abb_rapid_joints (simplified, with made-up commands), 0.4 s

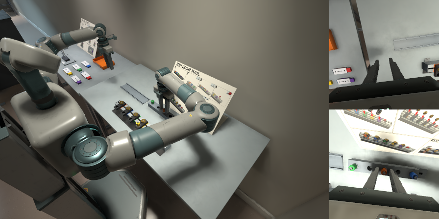R joints 87 22 -88 104 -93 92 -99, 568 -45 53, 0 0 -100, 0 -100 0, 40. L joints 101 72 -89 106 96 -100 34, 526 481 158, 0 0 -100, 0 -100 0, 38. Torso joints 653. Base. Camera 52 -587 814, 49 51 -71, 71 -70 -1
T_ROB_R: MoveAbsJ [86.6,22.5,-87.5,103.6,-93.2,91.9,-98.9], v10, fine, tool0;
T_ROB_R: g_MoveTo 40.3;
T_ROB_L: MoveAbsJ [100.8,72.3,-89.1,105.7,96.1,-99.7,34.1], v10, fine, tool0;
T_ROB_L: g_MoveTo 37.7;
Set_torso [652.5];
Set_base [0.0,0.0,0.0];

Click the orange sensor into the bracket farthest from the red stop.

T_ROB_R: MoveAbsJ [86.2,22.7,-87.5,103.6,-93.3,91.5,-99.2], v10, fine, tool0;
T_ROB_R: g_MoveTo 0.3;
Set_base [-0.2,-0.2,0.0];
